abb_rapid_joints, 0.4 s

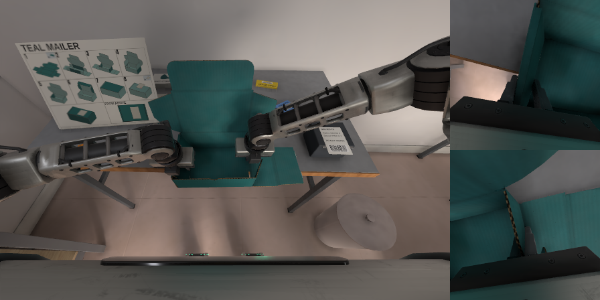R joints 87 22 -125 103 63 -55 93, 415 -87 17, 22 0 -98, 2 -100 0, 2. L joints 49 43 -80 120 42 -85 76, 367 141 40, 24 0 -97, 2 -100 0, 32. Torso joints 458. Base. Head 0 56. Camera 110 0 519, 56 0 -83, 0 -100 0
T_ROB_R: MoveAbsJ [87.3,22.3,-125.3,102.8,62.5,-55.1,92.9], vmax, fine, tool0;
T_ROB_R: g_MoveTo 2.2;
T_ROB_L: MoveAbsJ [48.6,43.4,-79.7,119.9,41.6,-84.7,76.2], vmax, fine, tool0;
T_ROB_L: g_MoveTo 31.6;
Set_torso [457.9];
Set_base [0.0,0.0,0.0];
Set_head [-0.1,56.1];

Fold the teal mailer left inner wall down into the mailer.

T_ROB_R: MoveAbsJ [86.9,22.0,-125.4,102.4,62.1,-55.0,93.1], vmax, fine, tool0;
T_ROB_R: g_MoveTo 0.1;
T_ROB_L: MoveAbsJ [47.4,44.4,-80.2,119.0,40.5,-82.5,75.5], vmax, fine, tool0;
T_ROB_L: g_MoveTo 24.2;
